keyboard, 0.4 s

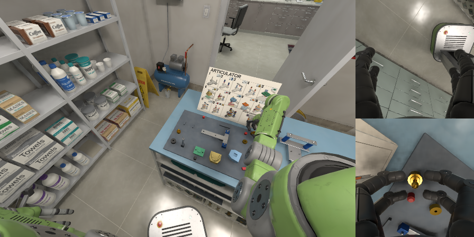R 468 677 445, 0 100 -1, 19 -1 -98, 25, tips 19 -21 131, 18 21 130, -18 21 131, -18 -21 130. L -485 614 10, 0 100 0, 98 0 17, 126, tips 18 74 147, 18 -74 147, -18 -74 147, -18 74 147. Base. Head -10 50. Camera 701, 0 77 64, 100 0 0

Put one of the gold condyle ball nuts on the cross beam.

R> f15
